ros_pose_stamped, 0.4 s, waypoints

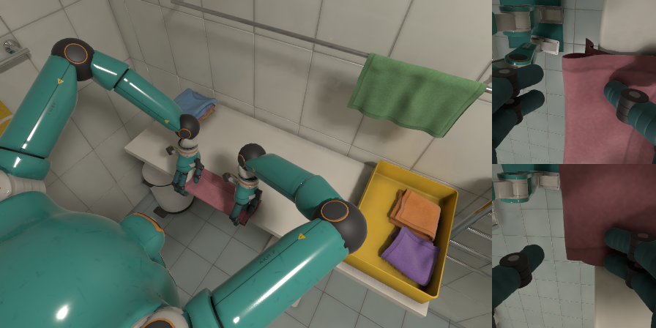R 403 -90 886, -23 0 -97, 97 6 -23, 48, tips 0 -33 146, 12 32 147, -12 32 147. L 390 119 885, -23 -1 -97, 97 5 -23, 48, tips 0 33 145, 12 -32 146, -12 -32 147. Base. Camera 94 -349 1667, 48 37 -79, 58 -81 -2
right_pose: {position: {x: 0.4033, y: -0.0904, z: 0.8856}, orientation: {x: -0.682, y: -0.722, z: 0.079, w: 0.086}}
right_gripper: {position: 0.0477}
right_thumb: {thumb_x: 0.0000, thumb_y: -0.0329, thumb_z: 0.1455}
right_index: {index_x: 0.0115, index_y: 0.0317, index_z: 0.1467}
right_middle: {middle_x: -0.0115, middle_y: 0.0321, middle_z: 0.1466}
left_pose: {position: {x: 0.3902, y: 0.1189, z: 0.8850}, orientation: {x: -0.683, y: -0.721, z: 0.084, w: 0.078}}
left_gripper: {position: 0.0478}
left_thumb: {thumb_x: 0.0000, thumb_y: 0.0330, thumb_z: 0.1453}
left_index: {index_x: 0.0115, index_y: -0.0319, index_z: 0.1463}
left_middle: {middle_x: -0.0115, middle_y: -0.0318, middle_z: 0.1465}
base: {forward: 0.0000, left: 0.0000, turn_left: 0.000}

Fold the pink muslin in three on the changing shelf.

right_pose: {position: {x: 0.4033, y: -0.0904, z: 0.8846}, orientation: {x: -0.682, y: -0.722, z: 0.081, w: 0.087}}
right_gripper: {position: 0.0485}
right_thumb: {thumb_x: 0.0000, thumb_y: -0.0332, thumb_z: 0.1455}
right_index: {index_x: 0.0115, index_y: 0.0326, index_z: 0.1467}
right_middle: {middle_x: -0.0115, middle_y: 0.0326, middle_z: 0.1472}
left_pose: {position: {x: 0.3904, y: 0.1186, z: 0.8845}, orientation: {x: -0.683, y: -0.721, z: 0.085, w: 0.079}}
left_thumb: {thumb_x: 0.0000, thumb_y: 0.0329, thumb_z: 0.1457}
left_index: {index_x: 0.0115, index_y: -0.0315, index_z: 0.1463}
left_middle: {middle_x: -0.0115, middle_y: -0.0314, middle_z: 0.1465}
